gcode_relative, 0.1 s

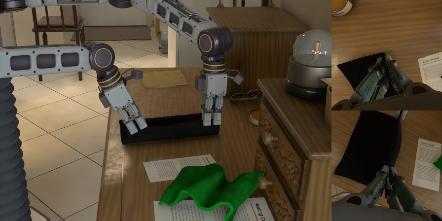R 561 289 68, 21 38 -90, 80 -59 -6, 4. L 685 473 60, 0 -1 -100, 80 -60 1, 4. Camera 1388 -531 627, -60 69 -41, 75 66 0

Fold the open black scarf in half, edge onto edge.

T1 G91 G1 X0.7 Y0.1 Z-0.5 A0.0 B0.0 C0.0 S1.8
T2 G91 G1 X0.6 Y0.2 Z-0.5 A0.0 B0.0 C0.0 S2.4
